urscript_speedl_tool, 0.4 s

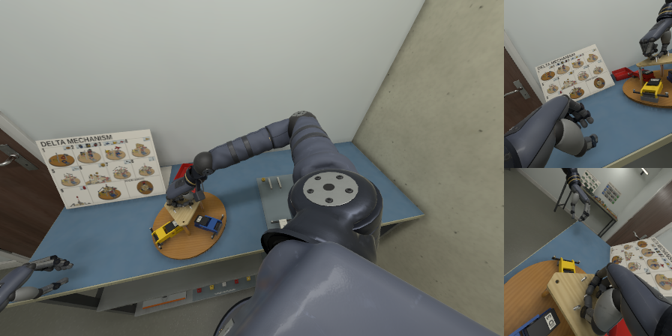R -255 547 335, -7 100 -1, -98 -7 -17, 0, tips 17 37 106, 19 53 108, 7 44 66, -10 41 59, -21 37 54. L -544 562 120, 27 88 38, 19 34 -92, 20, tips 15 -30 124, 21 -64 126, 4 -64 125, -12 -65 122, -27 -67 110. Base. Head -55 46. Camera 663, 0 72 70, 100 0 0

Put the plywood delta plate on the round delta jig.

speedl(in_tool([-0.002, 0.005, 0.013, 0.02, 0.01, -0.02]), a=5) # right
rq_move(255) # right
set_thumb([0.000, 0.000, 0.000]) # right
set_index([0.000, 0.000, 0.000]) # right
set_middle([0.000, 0.000, 0.000]) # right
set_ring([0.000, 0.000, 0.000]) # right
set_little([0.000, 0.000, 0.000]) # right
speedl(in_tool([0.000, 0.000, 0.000, 0.00, 0.00, 0.00]), a=5) # left
rq_move(203) # left
set_thumb([0.000, 0.000, 0.000]) # left
set_index([0.000, 0.000, 0.000]) # left
set_middle([0.000, 0.000, 0.000]) # left
set_ring([0.000, 0.000, 0.000]) # left
set_little([0.000, 0.000, 0.000]) # left
set_base([0.000, 0.000, 0.000])
set_head([0.00, 0.00])
